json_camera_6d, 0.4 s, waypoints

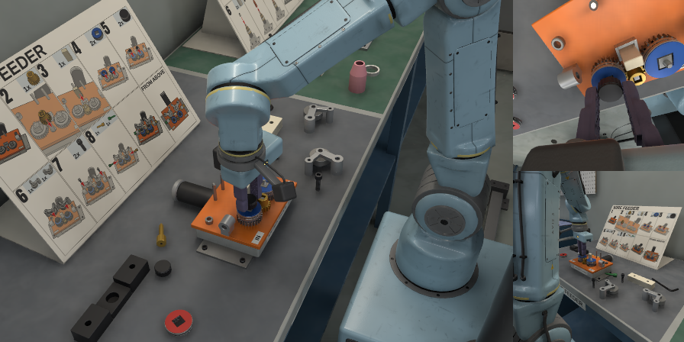R -19 47 872, 3 75 66, 60 -54 59, 25. Camera 698, -3 -75 -66
{"arm": {"position": [-0.019, 0.047, 0.872], "rotation": [-0.803, -0.379, 0.460, 0.595, -0.543, 0.592], "gripper": 0.025}}

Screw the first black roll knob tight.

{"arm": {"position": [-0.025, 0.044, 0.879], "rotation": [-0.099, -0.655, 0.749, 0.995, -0.086, 0.055], "gripper": 0.015}}
